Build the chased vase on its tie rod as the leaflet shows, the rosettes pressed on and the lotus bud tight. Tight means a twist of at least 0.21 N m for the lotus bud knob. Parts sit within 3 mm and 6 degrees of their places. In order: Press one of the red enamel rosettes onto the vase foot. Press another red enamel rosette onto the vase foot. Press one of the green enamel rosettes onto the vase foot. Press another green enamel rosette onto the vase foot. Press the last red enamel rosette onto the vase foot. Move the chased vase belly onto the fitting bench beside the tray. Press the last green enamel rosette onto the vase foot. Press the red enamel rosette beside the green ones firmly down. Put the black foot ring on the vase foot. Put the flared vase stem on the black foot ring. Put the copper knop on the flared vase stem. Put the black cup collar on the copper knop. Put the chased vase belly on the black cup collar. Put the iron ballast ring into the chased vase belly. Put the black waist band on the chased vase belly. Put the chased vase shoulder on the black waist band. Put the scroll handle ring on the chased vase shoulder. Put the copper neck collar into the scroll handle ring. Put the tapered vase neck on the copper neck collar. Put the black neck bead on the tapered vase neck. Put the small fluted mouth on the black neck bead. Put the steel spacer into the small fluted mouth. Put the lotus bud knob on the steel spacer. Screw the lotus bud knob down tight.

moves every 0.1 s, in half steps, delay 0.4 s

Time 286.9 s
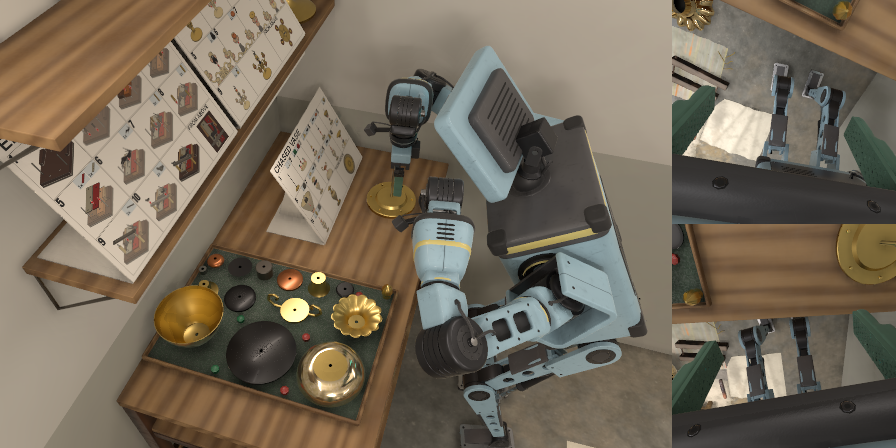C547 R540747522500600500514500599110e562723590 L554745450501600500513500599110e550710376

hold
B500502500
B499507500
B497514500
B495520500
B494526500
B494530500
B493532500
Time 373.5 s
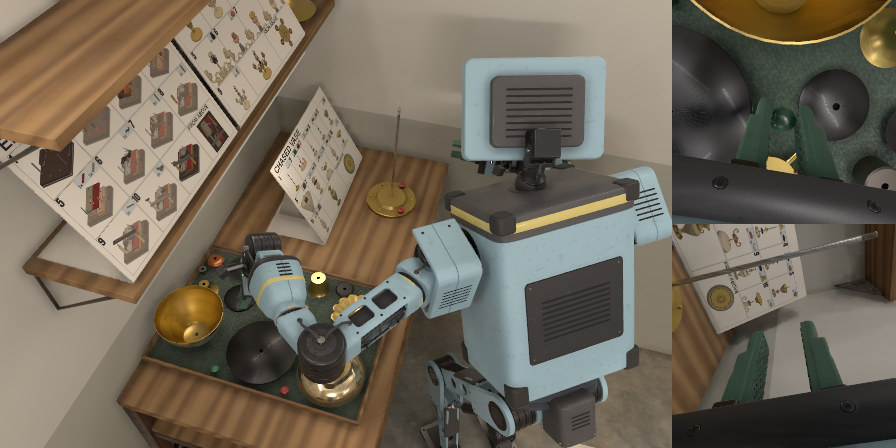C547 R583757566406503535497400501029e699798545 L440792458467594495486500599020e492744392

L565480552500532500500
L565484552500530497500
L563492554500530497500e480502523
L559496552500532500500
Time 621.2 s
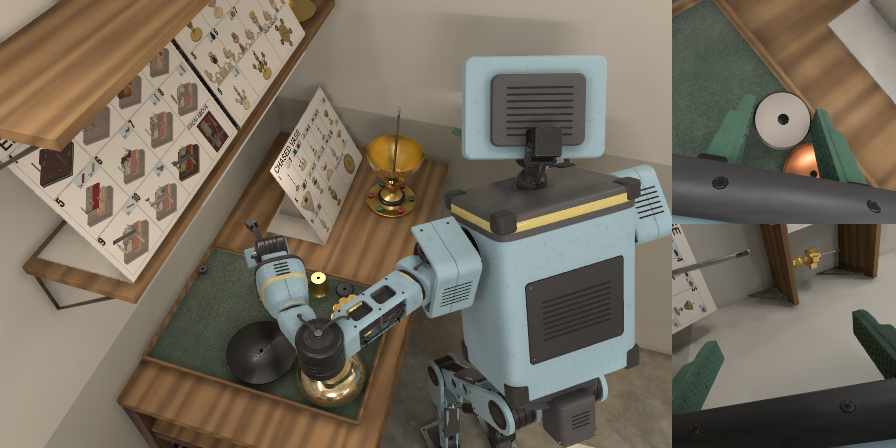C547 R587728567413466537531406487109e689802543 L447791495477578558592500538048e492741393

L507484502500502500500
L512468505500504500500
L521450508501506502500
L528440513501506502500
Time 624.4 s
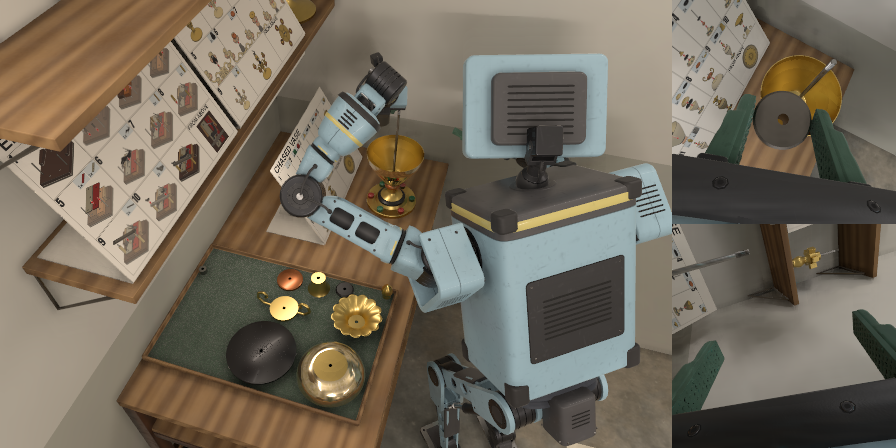C547 R587728567413466537531406487109e690801542 L531710553502578562600500496048e483714480

L523508538503498500500
L513510523e509498511
L504506510
hold
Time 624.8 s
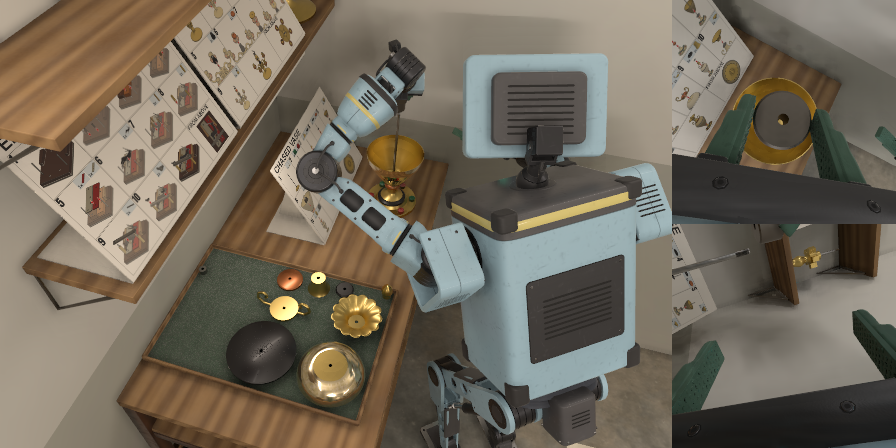C547 R587729567413466537531406487109e690801542 L542712568501579562600500498048e491712493

hold
hold
hold
L499500498
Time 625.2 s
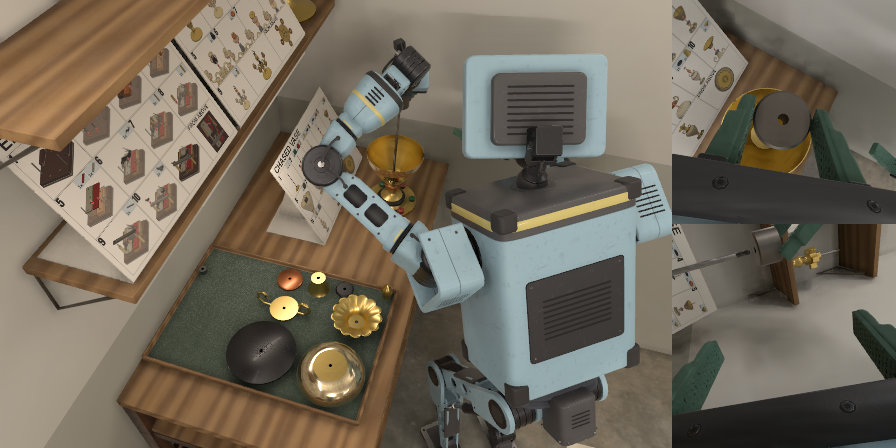C547 R587728567413466537531406487109e690801543 L543714571501578562600500499048e493712495

L499502498
L497502500
L497502500
L499502498
hold
L502500499
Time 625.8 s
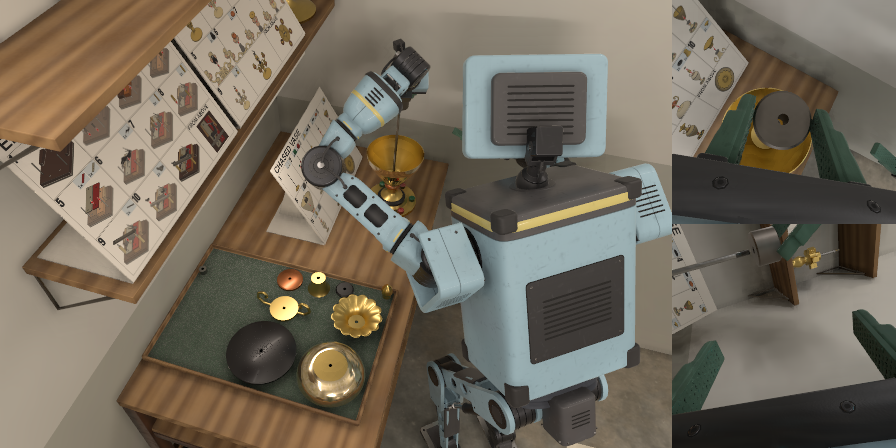C547 R587729567413466537531406487109e690801543 L543714571501578562600500499048e492712495

L502500499
L502502499
hold
L499500498
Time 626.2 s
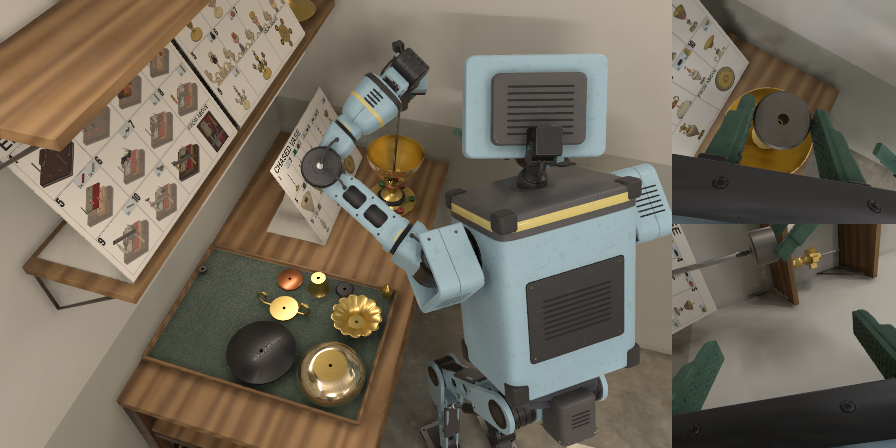C547 R587729567413466537531406487109e690801542 L543715571501578562600500499048e492713495

L499500498
L500500497
L502502499
hold
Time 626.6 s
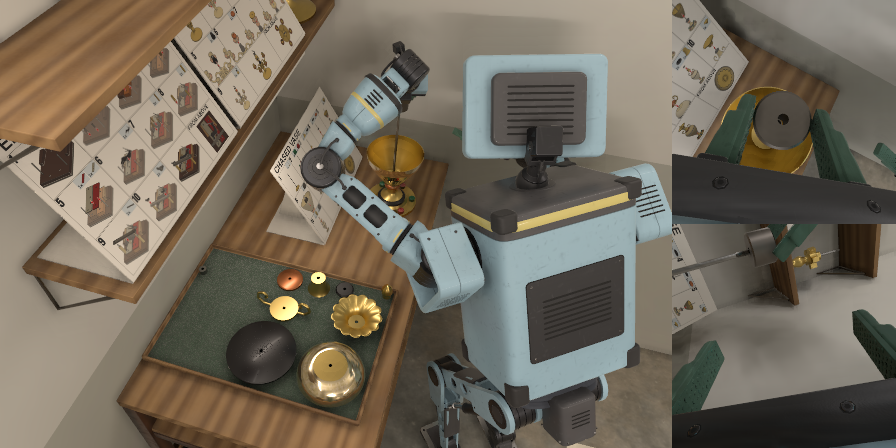C547 R587729567413466537531406487109e690801542 L543716571501578562600500499048e492713495

L499496498
hold
hold
hold
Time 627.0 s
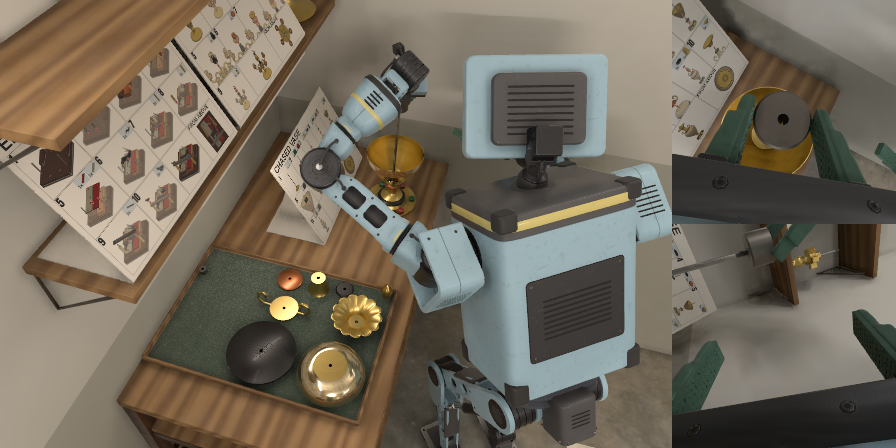C547 R587729567413466537531406487109e690801542 L543717571501578562600500499048e491714494

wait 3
L502498499
hold
hold
L500498500
L500500500
L500502500
hold
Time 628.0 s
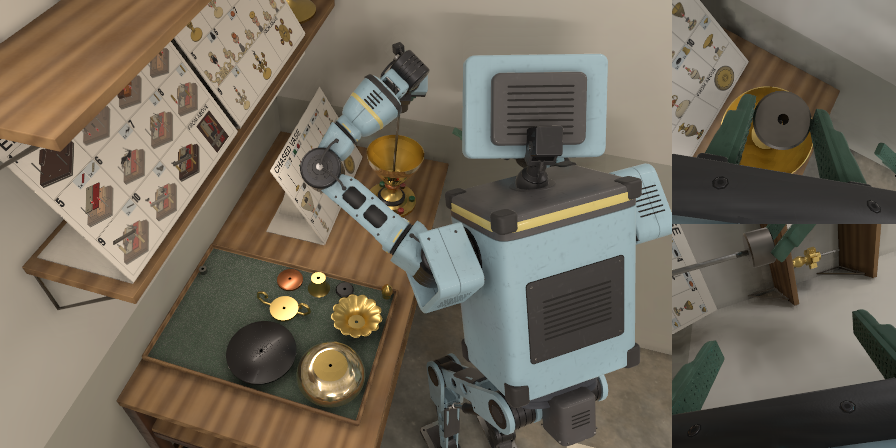C547 R587729567413466537531406487109e690801542 L543716571501578562600500499048e492713495

L500500497
L500500497
L502502499
hold
L500502500
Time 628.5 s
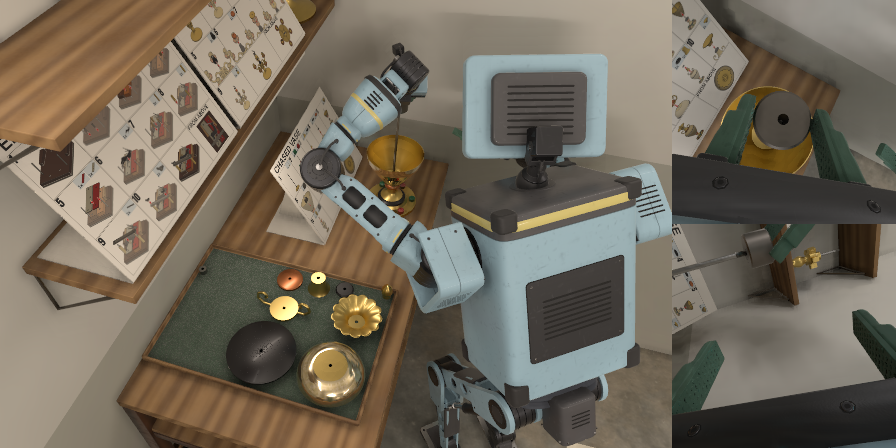C547 R587729567413466537531406487109e690801542 L543717571501578562600500499048e491714494

L499502498
L500504497
L502506499
L500508500
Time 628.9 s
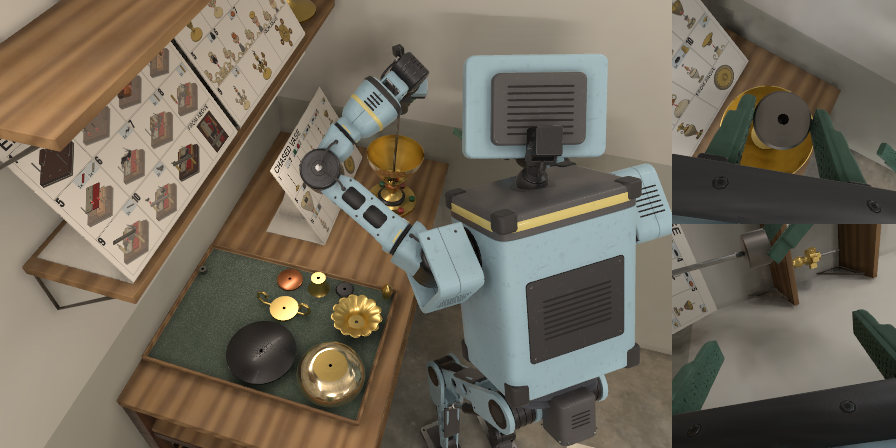C547 R587729567413466537531406487109e690801542 L543718571501578562600500499048e491714494

L500508500
L500508497
L500508497
L502508499
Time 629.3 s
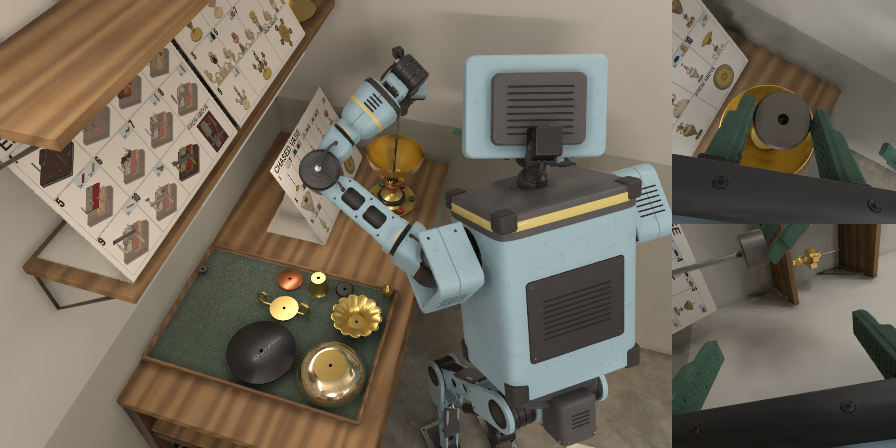C547 R587729567413466537531406487109e690801542 L543719571501578562600500499048e491715494

L502508499
L500508500
L499508498
L499508498
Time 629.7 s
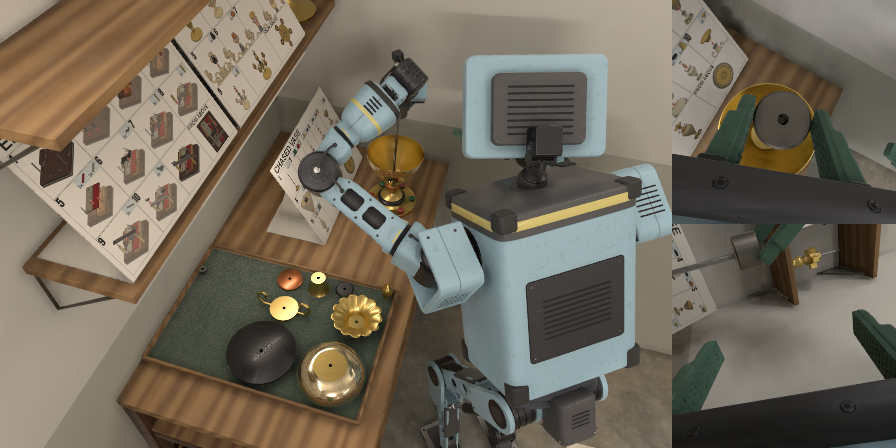C547 R587729567413466537531406487109e690801542 L543722571501578562600500499048e490717494

L502508499
L502508499
L500508500
L499508498
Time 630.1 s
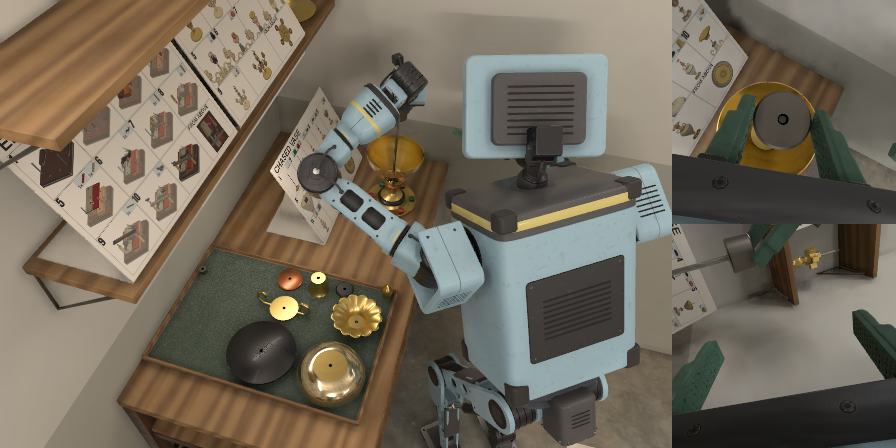C547 R587729567413466537531406487109e690801543 L543724571501578562600500499048e489718494

hold
L502500499
hold
hold
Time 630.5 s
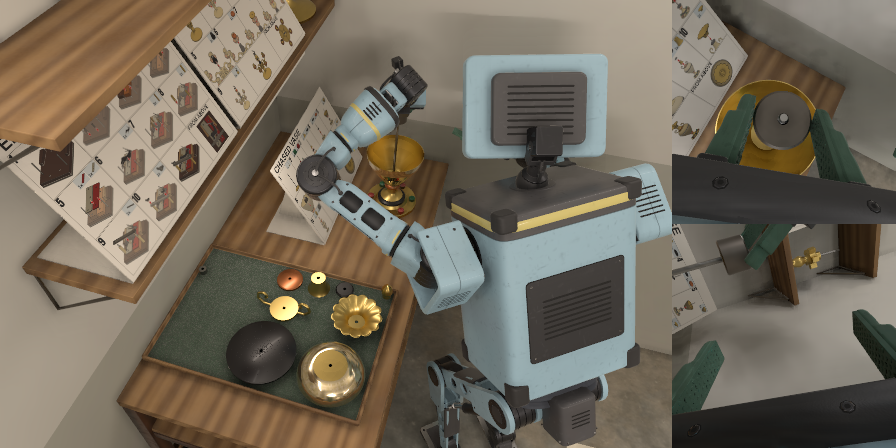C547 R587729567413466537531406487109e690801542 L543727571501578562600500499048e489719494

hold
L500502497
L500508497
L500516500
L500520500
L499526498
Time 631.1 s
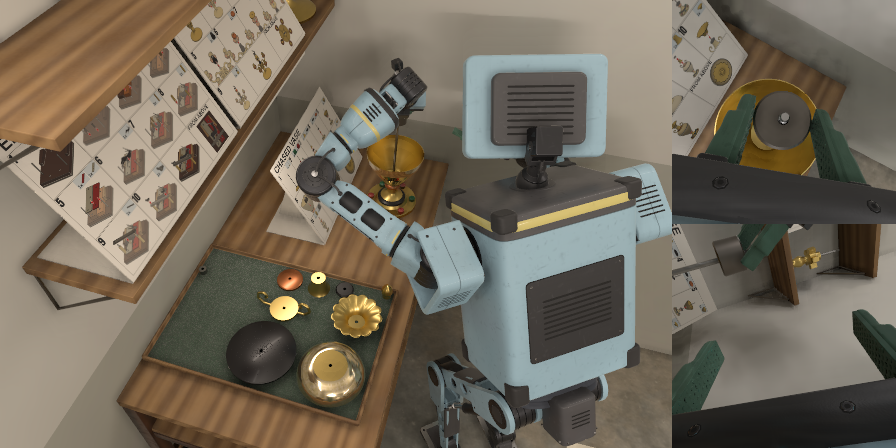C547 R587729567413466537531406487109e690801542 L543727571501578562600500499048e489720494

L500530497
L502532499
L500534500
L502534499
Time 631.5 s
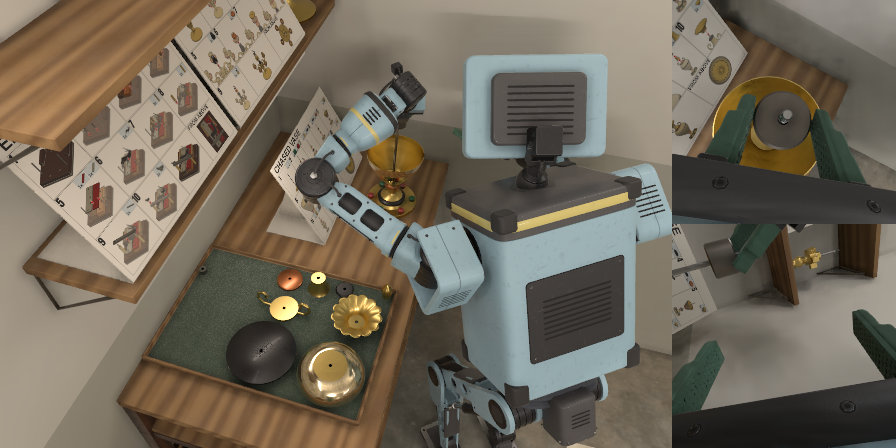C547 R587729567413466537531406487109e690801542 L543732571501578562600500499048e488723493

L500532497
L500532497
L499534498
L500534500
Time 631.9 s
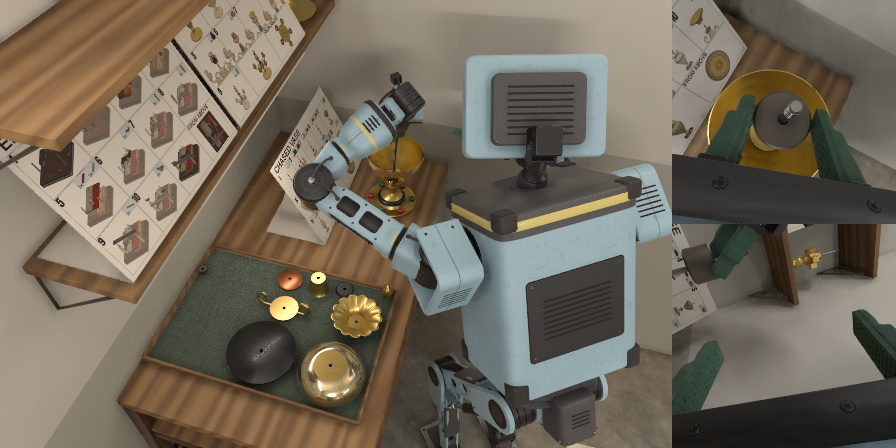C547 R587729567413466537531406487109e690801543 L543739571501578562600500499048e486727493

L502532499
L502532499
L502532499
L499534498
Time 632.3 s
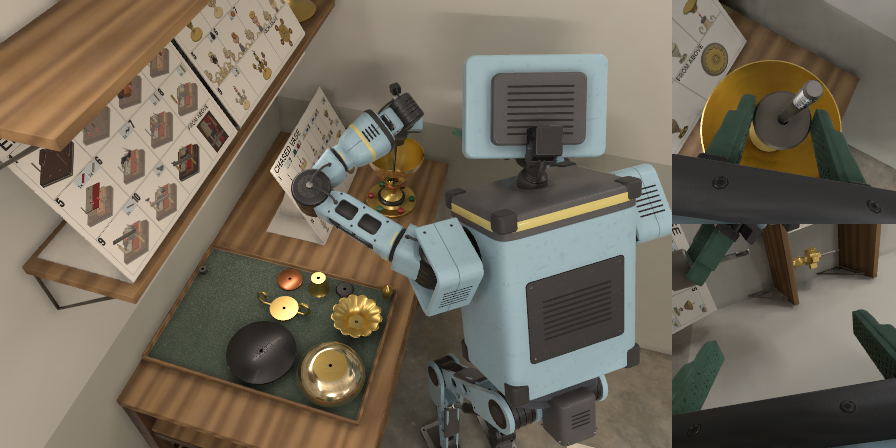C547 R587729567413466537531406487109e690801543 L543747571501578562600500499048e485731492

L499534498
L502534499
L502532499
L499532498
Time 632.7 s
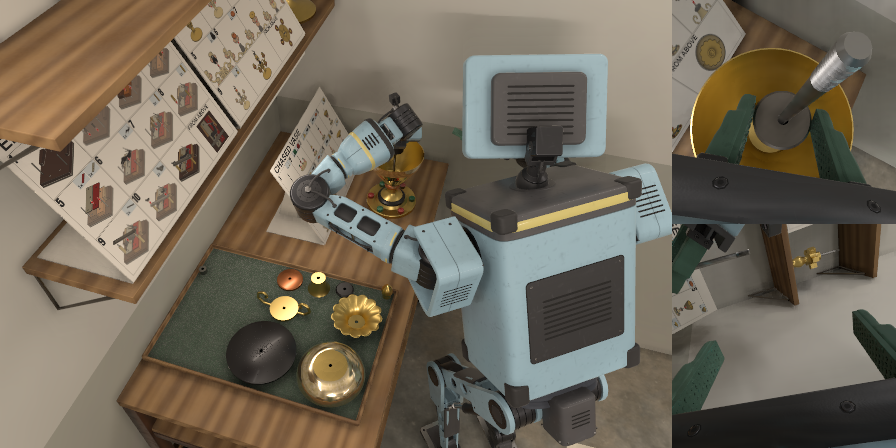C547 R587729567413466537531406487109e690801543 L543755571501578562600500499048e484735491

L499532498
L502534499
L502534499
L502528499
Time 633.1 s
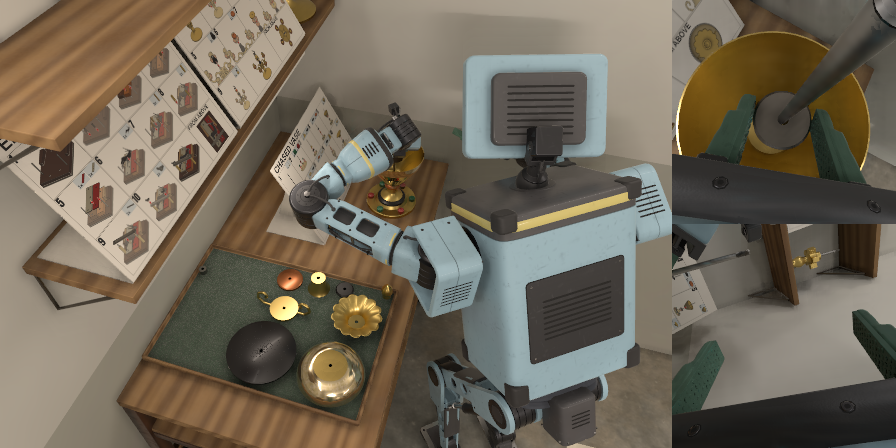C547 R587729567413466537531406487109e690801543 L543763571501578562600500499048e483740490

L499522498
L499516498
L502510499
L502504499
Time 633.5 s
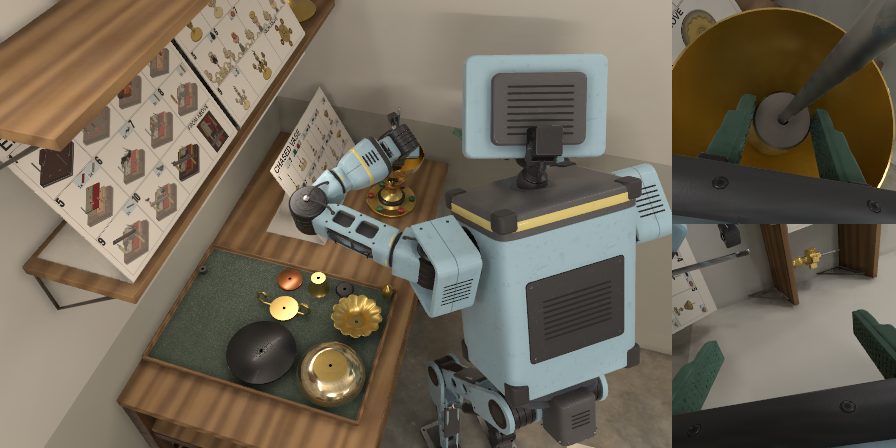C547 R587729567413466537531406487109e690801543 L543770571501578562600500499048e483743490

hold
hold
hold
L499498498
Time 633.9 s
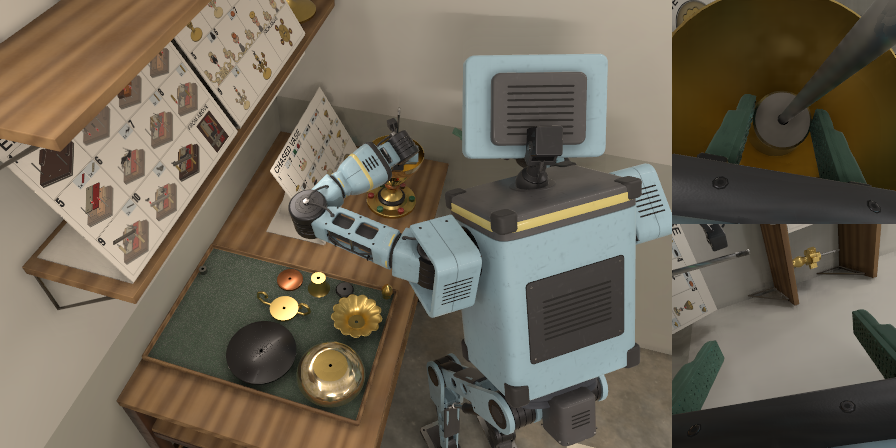C547 R587729567413466537531406487109e690801542 L543774571501578562600500499048e483745489

L499500498
L502502499
L502502499
L502502499
hold
L499500498
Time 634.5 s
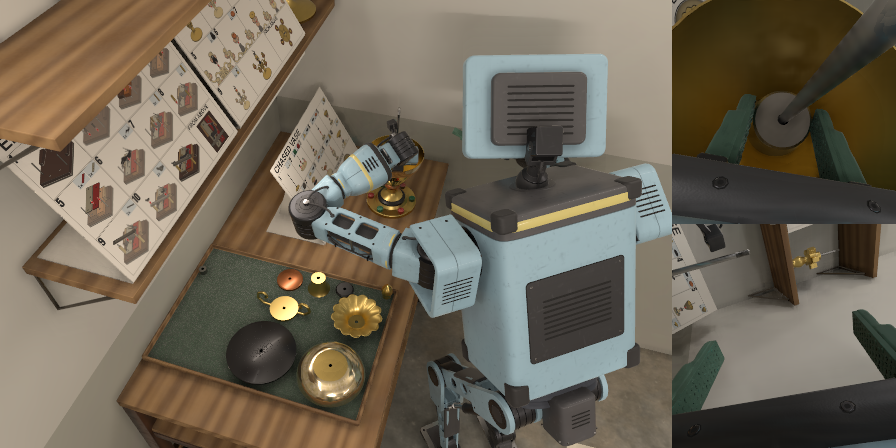C547 R587729567413466537531406487109e690801542 L543775571501578562600500499048e483745489

L500502500
L502502499
L502500499
hold
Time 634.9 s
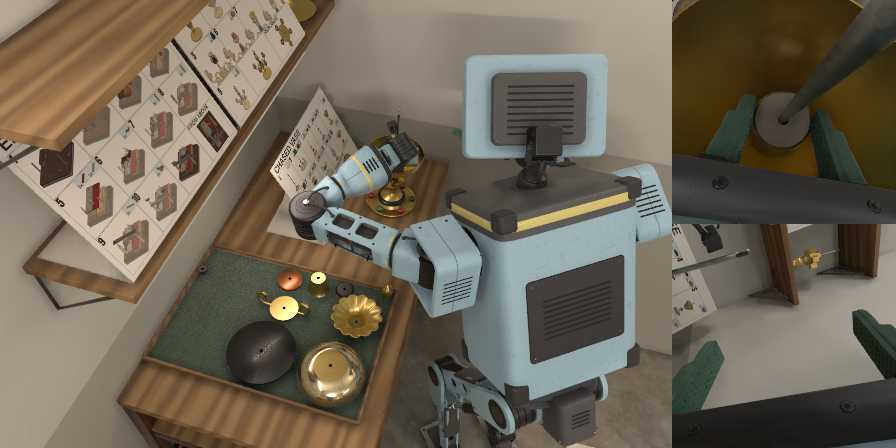C547 R587729567413466537531406487109e690801542 L543776571501578562600500499048e483746489

hold
L500500500500500500515
L500500500500500500511
hold
hold
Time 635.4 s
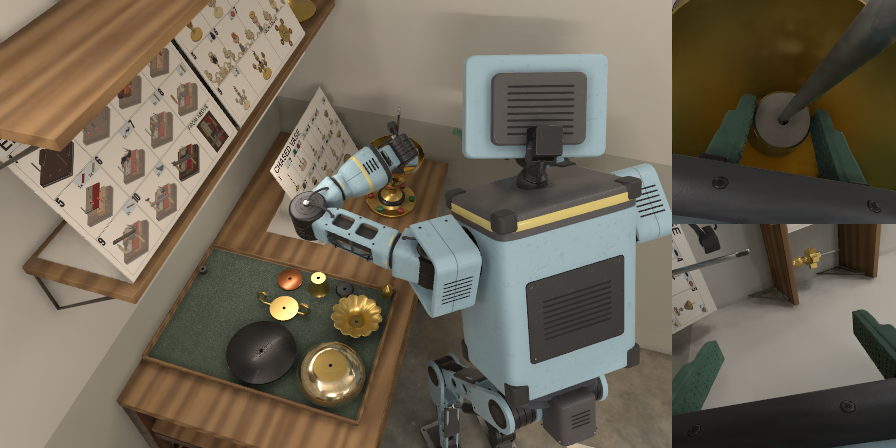C547 R587729567413466537531406487109e690801542 L543777571501578562600500499048e483747489

hold
hold
hold
hold
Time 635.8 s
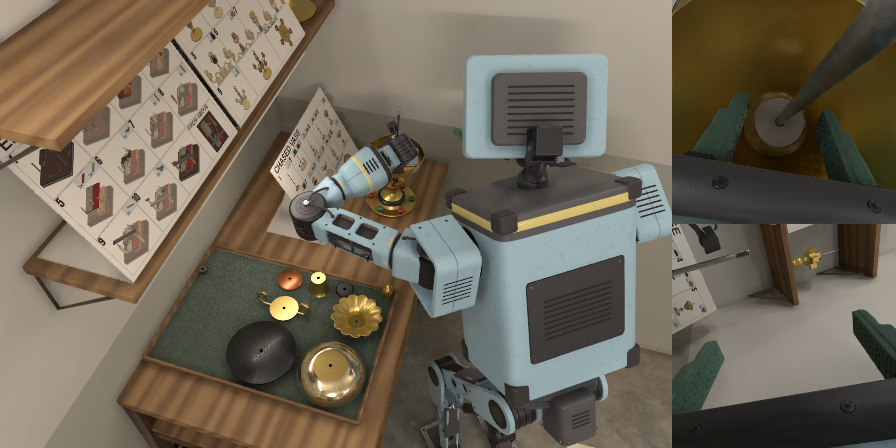C547 R587729567413466537531406487109e690801542 L543777571501578562600500499059e483747489

L499500498
L499494496
L499486490
L501476483
L500470479
L499462474
L499458469
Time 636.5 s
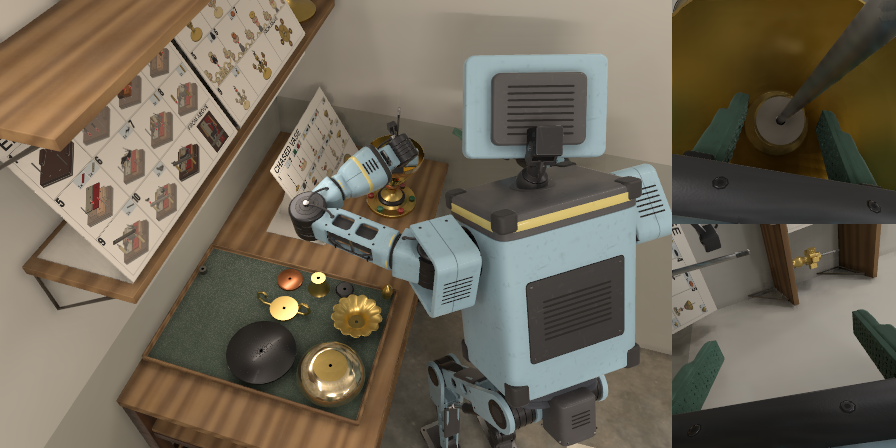C547 R587729567413466537531406487109e690801542 L543775570501578562600500499059e483746488

L499456466
L501458467e492472485
L500456470
L498454470
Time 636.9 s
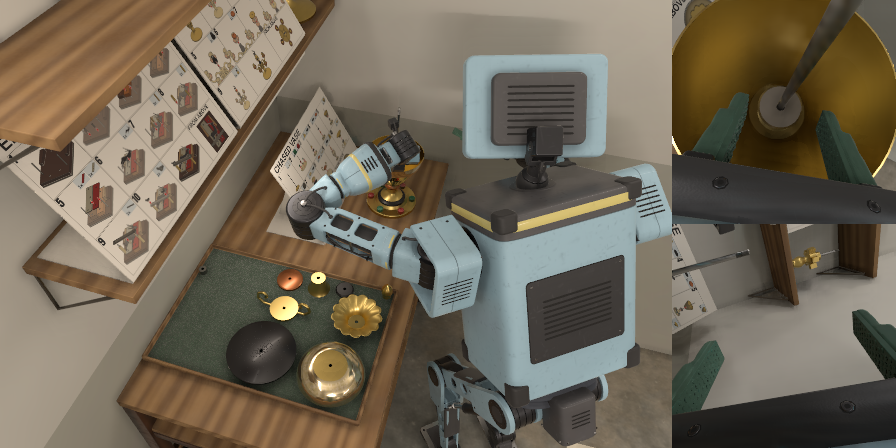C547 R587729567413466536531406487109e690801542 L543767564501578562600500499059e481742486

L498454470497504500500
L499454472494510500500
L502458475492510499500
L501464480494508500500
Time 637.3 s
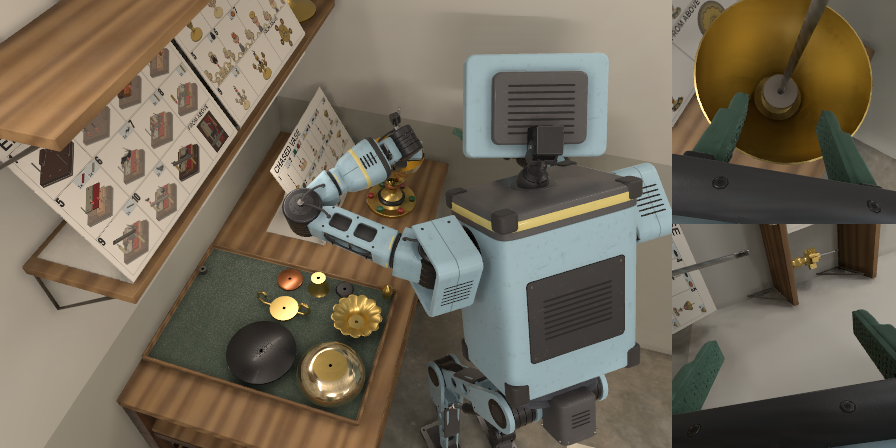C547 R587729567413466536531406487109e690801542 L542758557501578562600500499059e480737483

L501474486497506500500
L499482490497504500500
L499492496
hold
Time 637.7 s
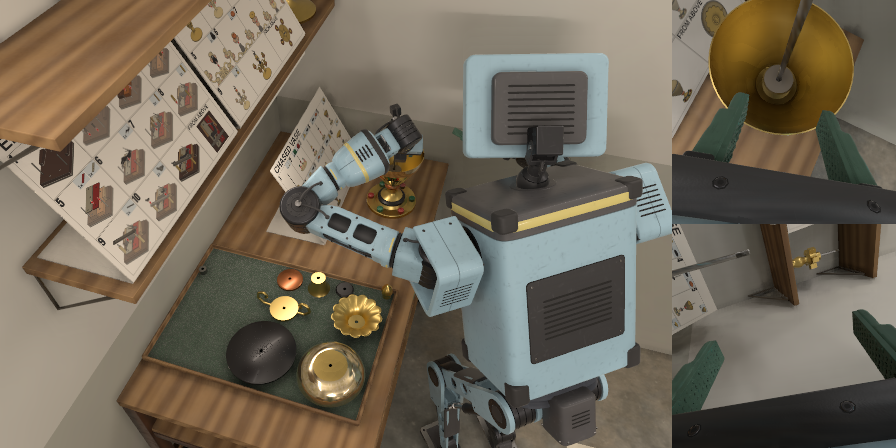C547 R587729567413466537531406487109e690801542 L543749552505581559600500492059e479732481

L500500500
hold
hold
B499502507
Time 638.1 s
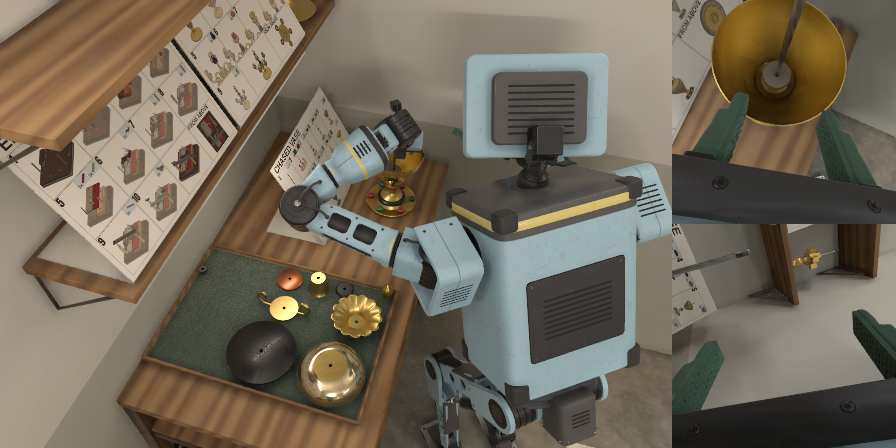C547 R587729567413466537531406487109e690801542 L542746550506581558600499490059e479731480

B496507520
B492512536
B488516549
B486519560
B484521567
B484522571
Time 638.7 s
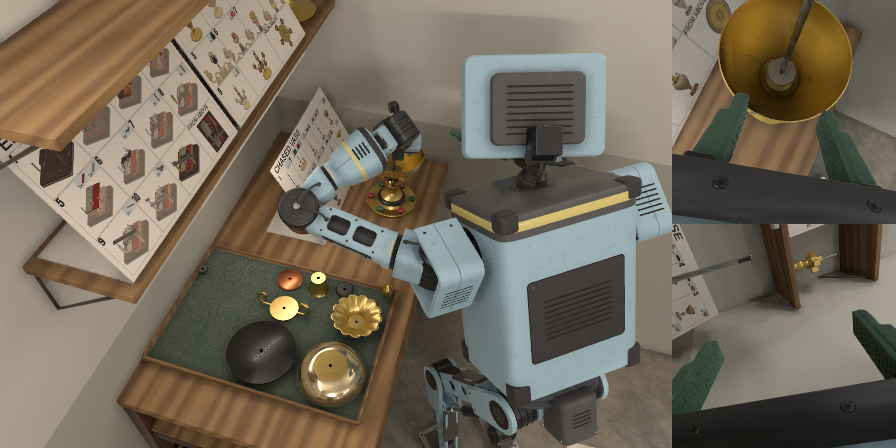C547 R582729565412466533532406488109e683801543 L538746546504582558600500494059e475731470

B484521570
B485520565
B486518557
B489515547
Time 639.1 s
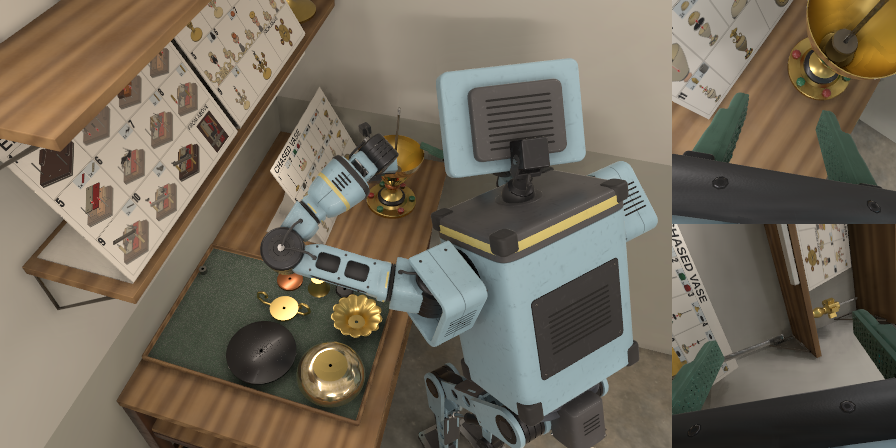C547 R555729546407466516534406494109e657801545 L515746520493581558599499513059e468731432

B493510533
B497505517
hold
L501500504
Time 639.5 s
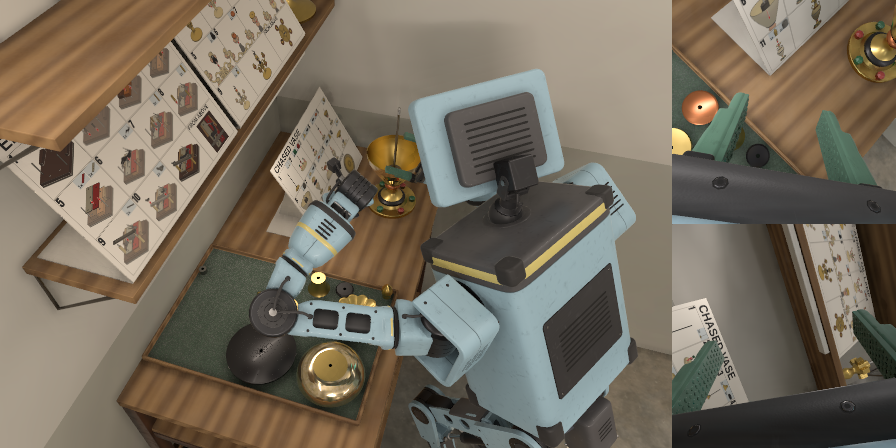C547 R533728523406466498534406501109e635801541 L498746489482581555595499531059e469731397

hold
hold
hold
R500502500499502496500 L498502501498504501500
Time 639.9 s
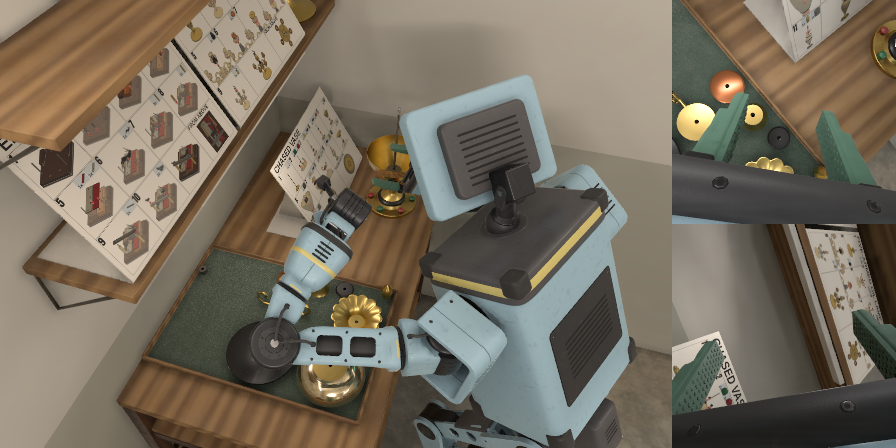C547 R528729517406466494534406502109e631801540 L495746482480581554593499536059e469731391

R498506501495504491500 L500502503496506501503
R496508501492506485500 L498504501496510501500
R496512501490508482500 L497504503494514502506
R494514500489508478500 L495506504491518502500
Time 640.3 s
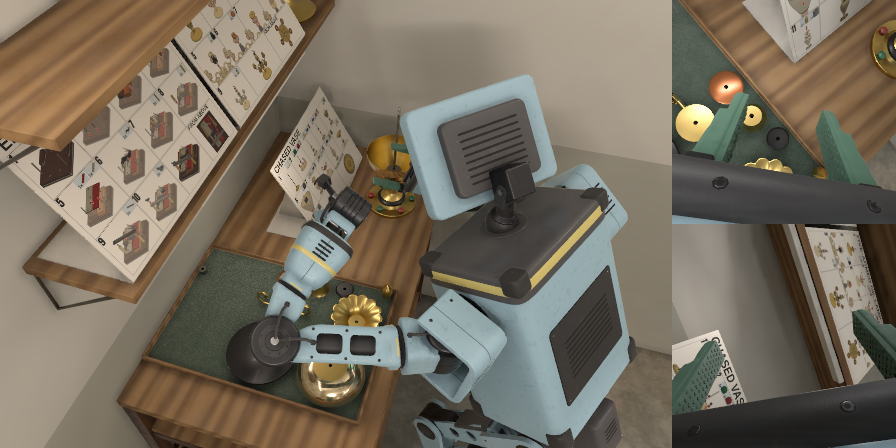C547 R528729517406466494533406502109e631801541 L495746482480581554594500535059e469731392

R493516501488510474500 L497508505490520504503
R496516501486512472500 L497508505490520504500
R496518501486512472500 L495506504490520504503
R496518501485510474500 L497506503490520504500
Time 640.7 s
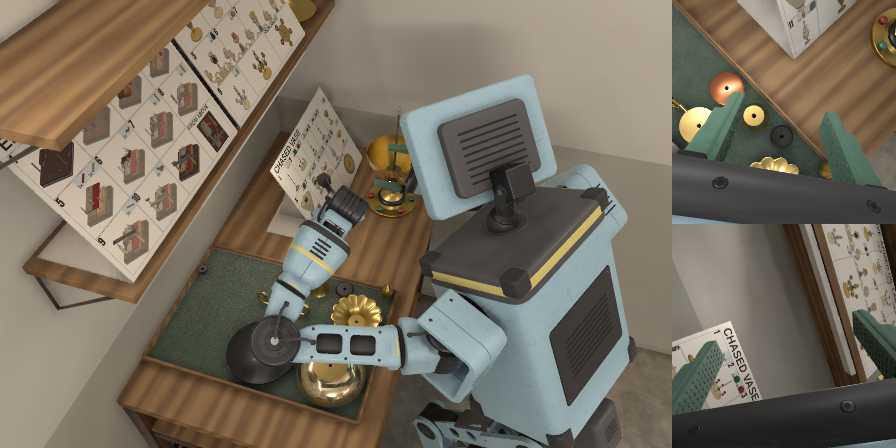C547 R527731517403477501523403507109e626800540 L495747483483583553596502527065e469732392

R496518501485510474500 L498506504490520504503
R496518501486512472500 L497506505491520502500
R497518500486512472500 L495506504491520502503
R497518500486512472500 L495506504490520504500
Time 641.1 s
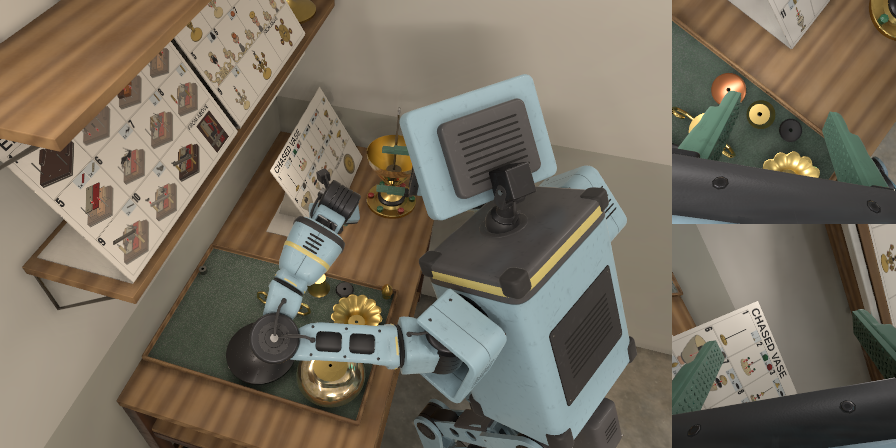C547 R526734518401498510503401516109e617796541 L494748484489587548599506511071e469732394

R497518500486510472500 L497506503490520504503
R499516498486510472500 L497508503490520504500
R500516500486512472500 L495508504491520505503
R499518498486512472500e460462500 L495506504491520505500
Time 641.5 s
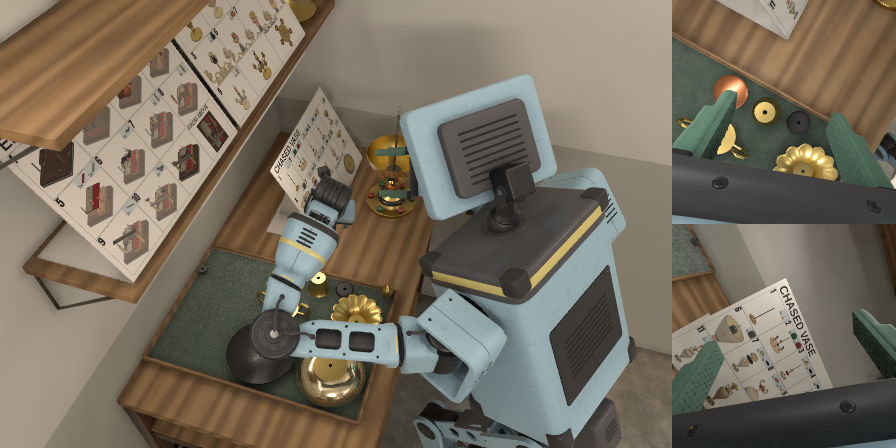C547 R526738518403517517488404526109e609792541 L493750485494590544600508497077e469733396

R499518498486510472500e471456509 L495506504490520504503
R502516499486510472500e476450515 L495506504490520504500
R502516499486512472500e480448517 L495506504490520504503
R500516497485512474500e490438528 L495506504490520504500
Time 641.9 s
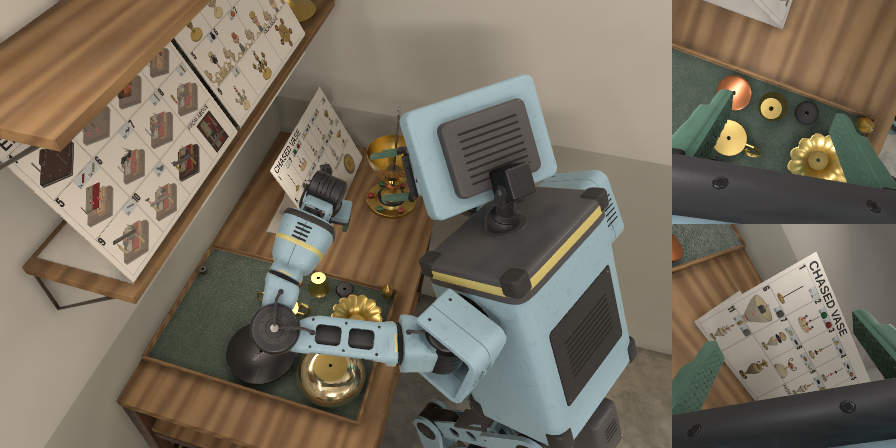C547 R525742518412541522469413539109e597783541 L492751486497593537597511479083e469733400

R500516497485510474500e500426537 L494506502491520502503
R502516499486510472500e503424534 L495506504490520504500
R503514497486510472500e503432524 L495506504490520504503
R503514497485510474500e499442517 L495506504490520504500
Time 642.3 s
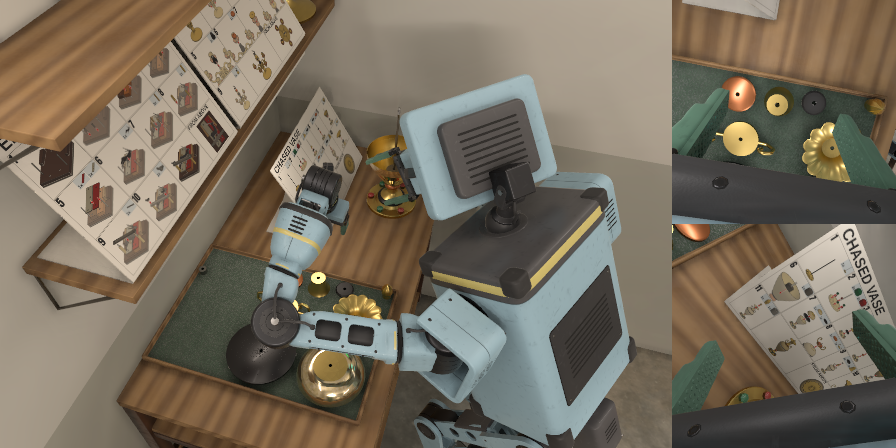C547 R525746517424561524456426550109e593771545 L491753486500596529593511464089e470732404

R502516496485510474500e496448511 L494508502490520504503
R503514497486512472500e494452505 L495506504490520504500
R503512497486512472500e493456501 L494504502490520504503
R503514495485510474500e492462499 L497506503490520504500e504482510
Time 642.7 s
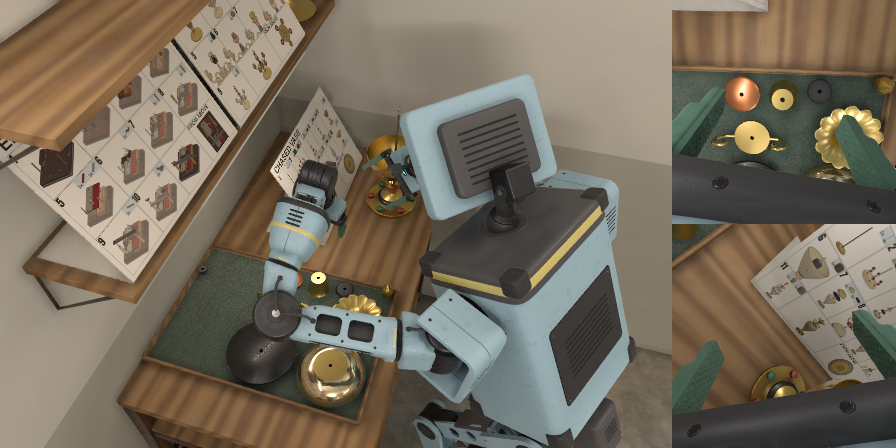C547 R526749517440577522447442562109e594756551 L490754487502598522585510449095e470732407

R503514495485510474500e493466498 L494506502490520504504e504474505
R502512496485510474500e490466495 L494504502493520504500
R502510496488510474500e490468495 L494504502493520504500e505482512
R503512495488510474500e489472494 L494508502490520504500
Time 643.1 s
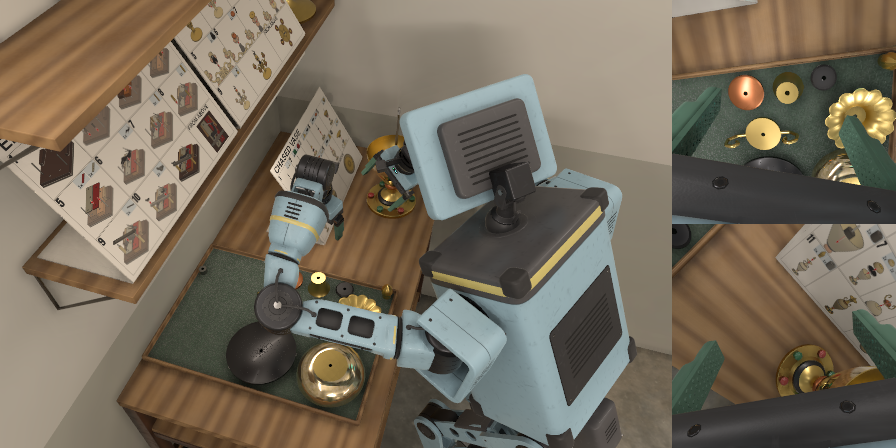C547 R526752516460590517443461572109e592747552 L489755488502599514576507436101e471730411

R503510495486512475500e489472491 L493504504490520504505e506480513
R503510495487510477500e489478491 L494506502491518502500
R502508496490508480500e492482494 L497504503494514502500e504482510
R502508496492506485500e496486495 L498504501494510502500
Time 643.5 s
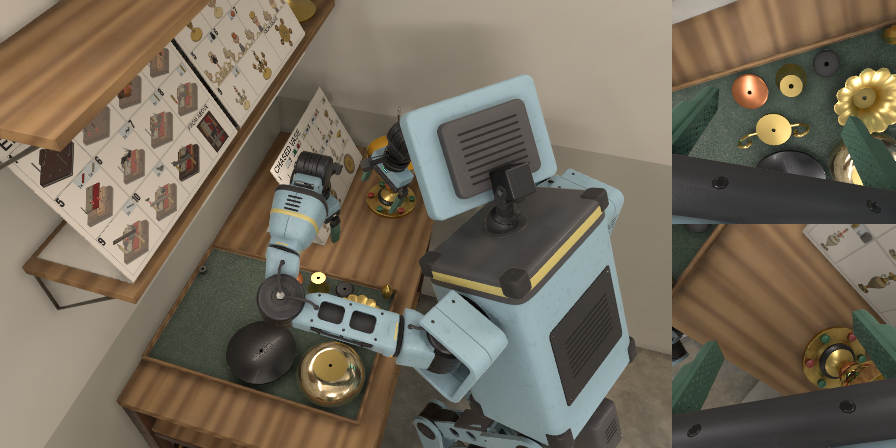C547 R527755515480597510443480579109e590740551 L488757488501600507565504424105e472726413

R502502499495504491500 L497498503497508503500
hold
R500502500499500498500
hold
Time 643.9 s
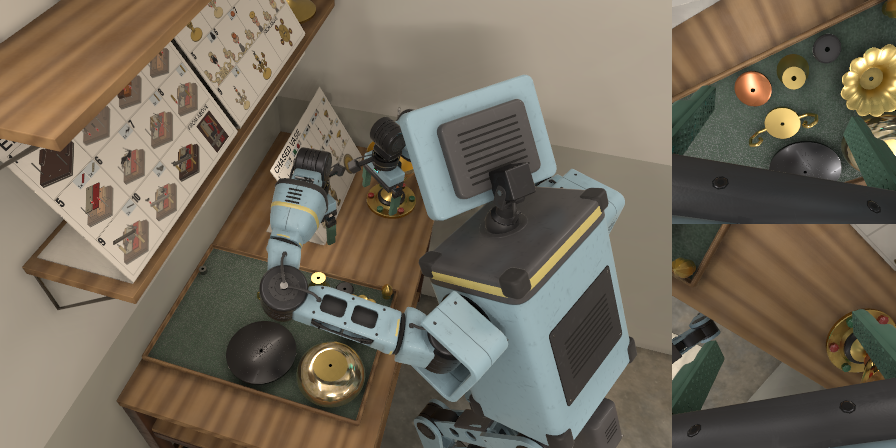C547 R527757514497600502447497585109e588735549 L487758489500600501555501417110e473723416

hold
hold
hold
hold
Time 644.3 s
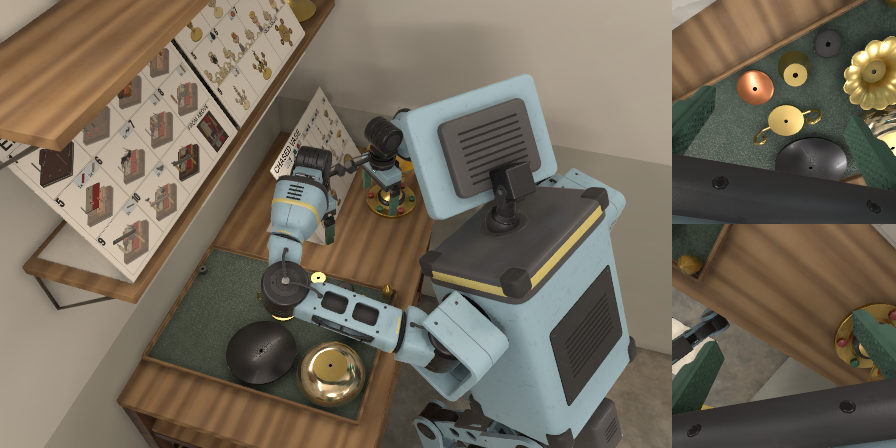C547 R527757514500600500448500585109e588735549 L486758489499600500553500415110e473723416

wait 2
Re507482505
Re515460508
Re517448507
Re520444504 Le500500500
Re518450503 L500502500
Re517444498
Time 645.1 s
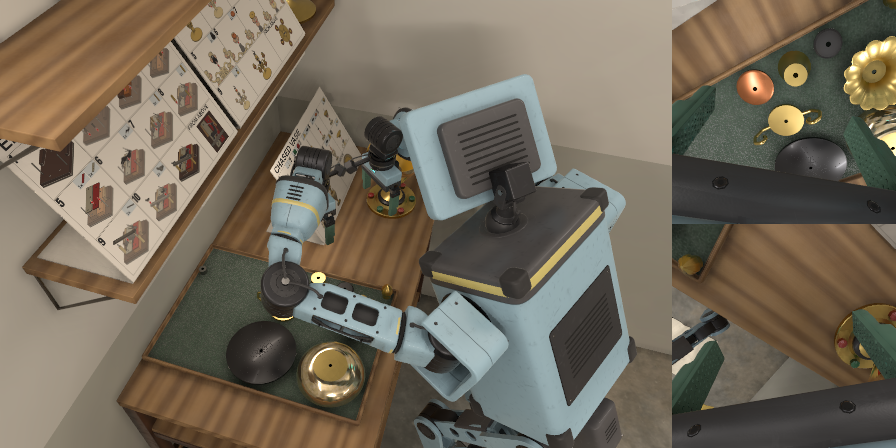C547 R527758514500600500448500585109e589734549 L486758489499600500553500415110e473723416

Re517446495
Re513458494
hold
hold
